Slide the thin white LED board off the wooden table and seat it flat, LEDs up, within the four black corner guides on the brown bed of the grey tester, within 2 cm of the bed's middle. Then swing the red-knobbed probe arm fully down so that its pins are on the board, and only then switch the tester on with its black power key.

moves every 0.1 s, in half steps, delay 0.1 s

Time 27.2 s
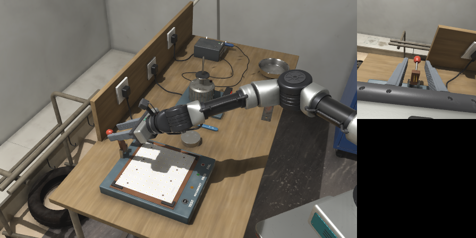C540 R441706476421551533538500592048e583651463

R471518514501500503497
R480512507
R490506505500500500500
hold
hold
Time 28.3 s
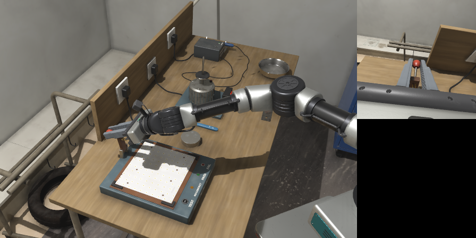C540 R436709479420550533538500592022e578654460

R500500500500500500495
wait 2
R510492497
R520486493
R536480486
R546478481
R553484480
R556490479
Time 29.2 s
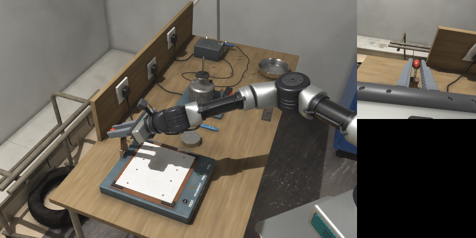C540 R441706477420550533538500592022e583652463

R556500477
R556508477
R554516476
R552524477
R549532480
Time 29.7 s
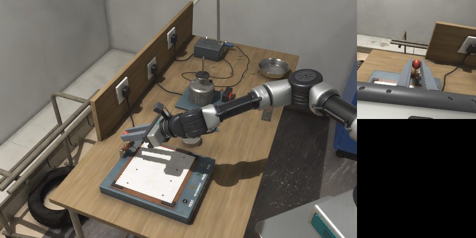C540 R453706472419549533538500592022e594653468

R541536484
R533536487
R523532490
R517526494
R513522494
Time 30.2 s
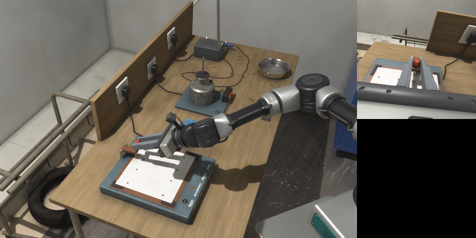C540 R462713468420549534538500592022e601659470

hold
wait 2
R503504499
R500500500e500504500
Re497498501
R500498500499500497516
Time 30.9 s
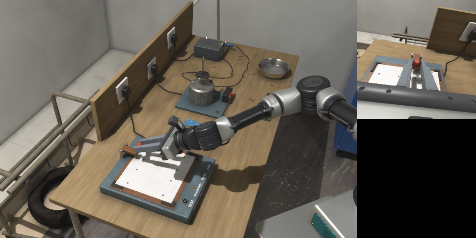C540 R463715468419549533538500593022e602660470

hold
R500498500500500500500
hold
hold
R508494497
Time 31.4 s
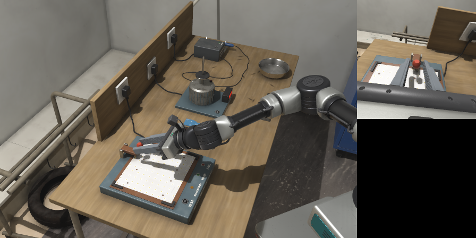C540 R463715468420550533538500593038e602660470

R519488490
R538480480501500498500
R552478465500500496500
R567486445497500492500
R572498425492500486503e523486507
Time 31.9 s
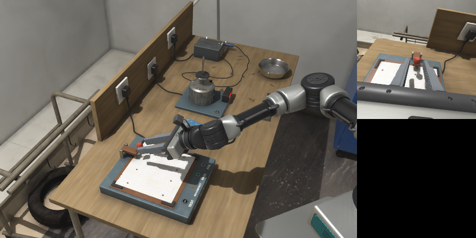C540 R469712465420551533538500592038e606658472

R576510410492500482500e511484504
R575518401491500479482e497484501
R577524397492500477500e487484499
R576528399492500477469e482490497
R573530402492500477500e476496495
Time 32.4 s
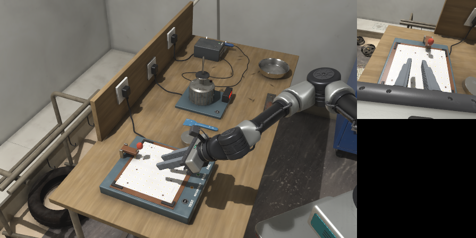C540 R485713445427562530538500592023e609654473

R569532407492500477494e472502494
R557536421492500482500
R545542440494500487500
R527544463
R514544480
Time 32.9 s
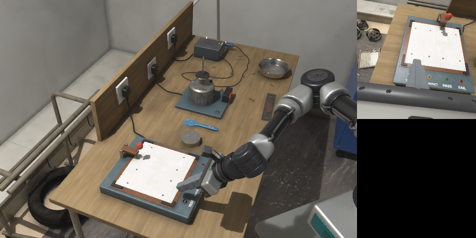C540 R500721426437573526538500593000e604656472

R506538491
R503532497
R501522498
R500516500
R500508500
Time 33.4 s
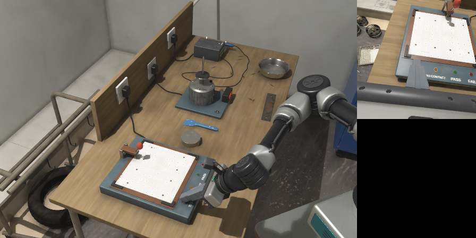C540 R502729423438574525538500593000e603660471

R500508500
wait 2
R500500500
R500490500499500497514
R503468499499500497512
R508446497500500500540
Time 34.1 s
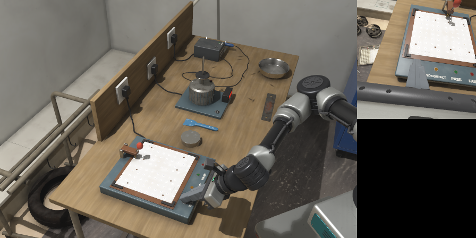C540 R502729423438574525538500593006e603660471

R518428492500500500540e508464507
R529420488500500500540e512458509
R536416486500500500540e514458508
R538420485500500500540e511458504
R530434488500500500540
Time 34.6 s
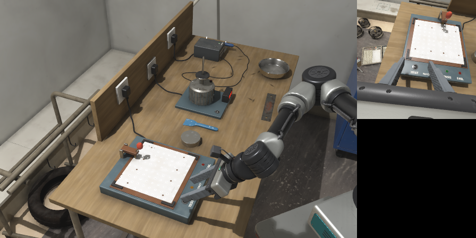C540 R506713421438574525538500593077e605651472

R523454492501502498532
R512476496
hold
R500500500500500500500
hold
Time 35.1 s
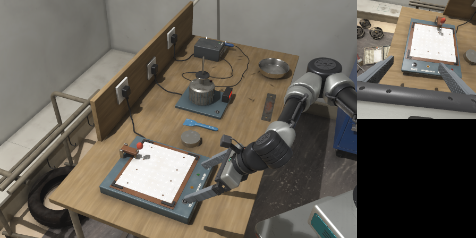C540 R511704420438574526539500592128e606646473

hold
R500500500
hold
hold
hold
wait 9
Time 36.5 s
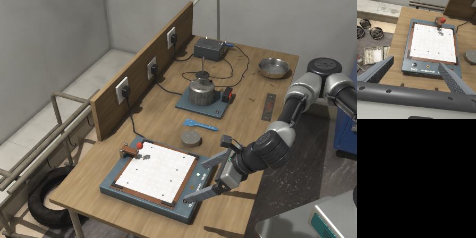C540 R511704420438574526538500592128e606646473

done
